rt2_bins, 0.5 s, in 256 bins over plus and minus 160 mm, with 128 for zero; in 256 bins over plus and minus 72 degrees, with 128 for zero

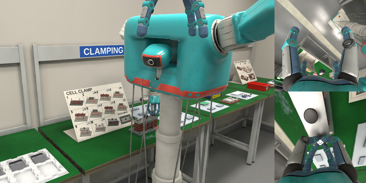R -258 -351 94, -1 0 -100, -88 -48 1, 10, tips 0 -12 122, 12 0 123, 0 12 123, -12 0 123. L 427 335 615, 0 0 -100, 0 -100 0, 126, tips 0 73 123, 73 0 123, 0 -73 123, -73 0 123. Base. Camera 778 636 614, -65 -72 -25, -75 67 2

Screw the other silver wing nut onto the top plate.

0 128 128 126 128 128 56 255 128 128 128 128 128 128 127 127 127 128 128 128 128 128 128 128 128 128 0 128 128 128 128 128 128 128 128 128 128 128 128 128 128 128
